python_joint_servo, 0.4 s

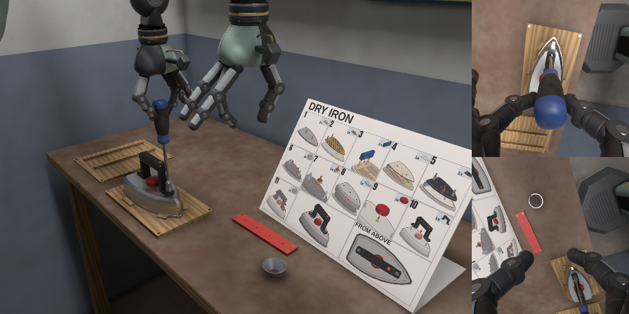R joints 126 63 -134 134 -71 4 1, 381 -311 332, 0 0 -100, -90 43 0, 36, tips 0 -28 145, 23 102 130, 0 26 146, -23 102 129. L joints 119 -8 -134 108 -37 14 -162, 426 -31 271, 1 1 -100, -100 6 -1, 23, tips 0 21 144, 23 -82 144, 0 -19 146, -23 -87 141. Torso joints 928. Base. Camera -107 -692 550, 69 58 -43, 64 -77 -1
right.servo_j([2.203, 1.094, -2.334, 2.339, -1.247, 0.067, 0.017])
right.gripper.move(0.036)
right.move_thumb(0.000, -0.028, 0.145)
right.move_index(0.023, 0.102, 0.130)
right.move_middle(0.000, 0.026, 0.146)
right.move_ring(-0.023, 0.102, 0.129)
left.servo_j([2.081, -0.142, -2.346, 1.880, -0.649, 0.250, -2.830])
left.gripper.move(0.023)
left.move_thumb(0.000, 0.021, 0.144)
left.move_index(0.023, -0.082, 0.144)
left.move_middle(0.000, -0.019, 0.146)
left.move_ring(-0.023, -0.087, 0.141)
torso.move(0.928)
base.move(0.000, 0.000, 0.000)

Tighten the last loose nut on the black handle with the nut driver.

right.move_index(0.023, 0.102, 0.129)
right.move_ring(-0.023, 0.103, 0.129)
left.servo_j([2.080, -0.141, -2.345, 1.880, -0.650, 0.251, -2.826])
left.gripper.move(0.011)
left.move_thumb(0.000, 0.022, 0.144)
left.move_middle(0.000, -0.020, 0.146)
left.move_ring(-0.023, -0.088, 0.141)
